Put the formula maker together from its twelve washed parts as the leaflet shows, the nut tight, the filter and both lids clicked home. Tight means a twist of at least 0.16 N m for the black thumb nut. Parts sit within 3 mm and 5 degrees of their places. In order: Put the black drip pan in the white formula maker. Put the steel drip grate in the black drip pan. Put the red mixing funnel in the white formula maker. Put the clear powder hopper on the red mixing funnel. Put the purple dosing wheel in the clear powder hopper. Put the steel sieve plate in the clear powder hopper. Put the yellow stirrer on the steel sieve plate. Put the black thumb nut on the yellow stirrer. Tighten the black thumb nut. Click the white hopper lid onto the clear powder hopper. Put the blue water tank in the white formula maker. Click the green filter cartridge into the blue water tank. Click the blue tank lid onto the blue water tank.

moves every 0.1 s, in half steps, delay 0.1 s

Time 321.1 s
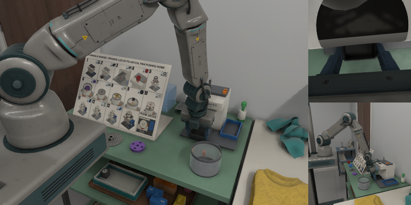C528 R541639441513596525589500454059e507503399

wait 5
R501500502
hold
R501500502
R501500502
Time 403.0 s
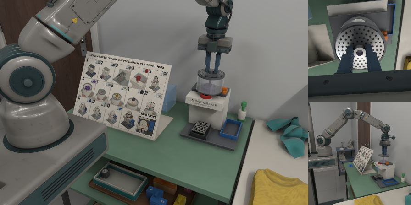C528 R552582464500600500589500454021e489488415

R500506500
R500508500
R500508500
R500508500
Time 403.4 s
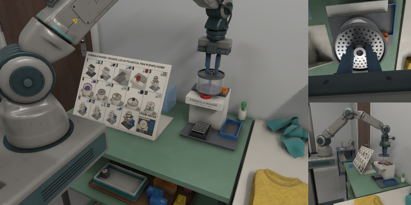C528 R552584464500600500589500454021e489488416

R500508500
R500510500
R500510500
R500510500
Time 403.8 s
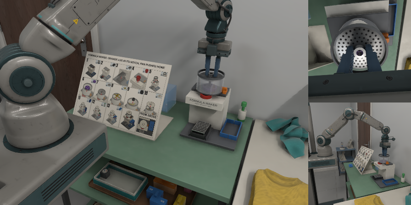C528 R553586464500600500589500454021e489489416

R500508500
R500508500
hold
hold
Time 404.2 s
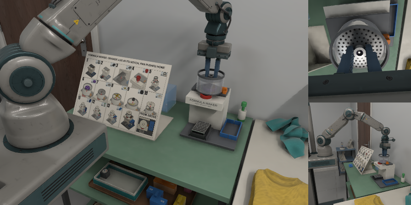C528 R553587464500600500589500454021e490490416

hold
hold
R500500500
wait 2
R497502499
R497504499
R498504501
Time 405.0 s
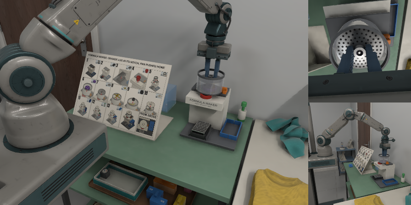C528 R552588464500600500589500454021e490490416

R500504500
R500504500
R500504500
R500504500
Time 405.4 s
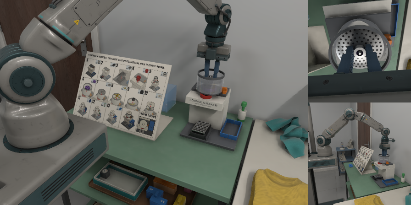C528 R552589464500600500589500454021e490490417

R500506500
R500508500
R500510500
R500510500
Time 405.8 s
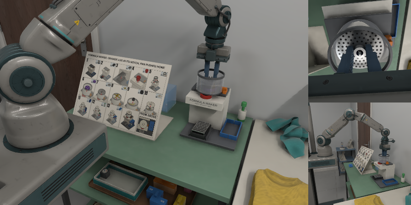C528 R552590464500600500589500454021e491491417

R500510500
R500510500
R500510500
R499508498
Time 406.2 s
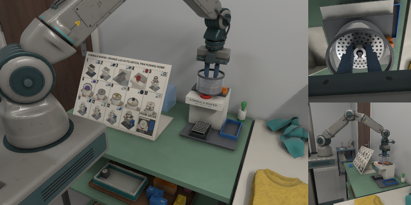C528 R552593465500600500589500454021e491492417

R499508498
R499508498
R500506500
R500504500
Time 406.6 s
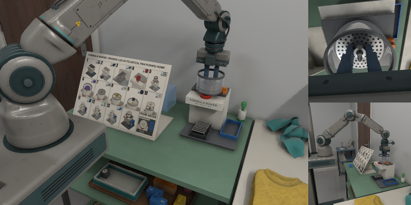C528 R552594464500600500589500454021e492492417

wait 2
R500500500
R500502500
hold
R500502500
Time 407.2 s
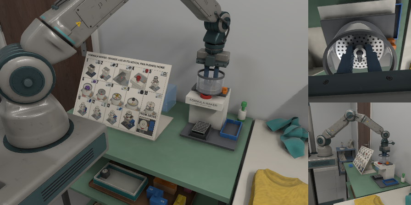C528 R552595464500600500589500454021e492493418

hold
R500504500
hold
hold
R500500500
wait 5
R500500500500500500514
R500500500500500500513
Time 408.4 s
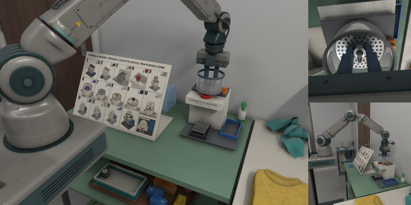C528 R552595464500600500589500454030e492493418

hold
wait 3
R500480500
R500456500
R499428503
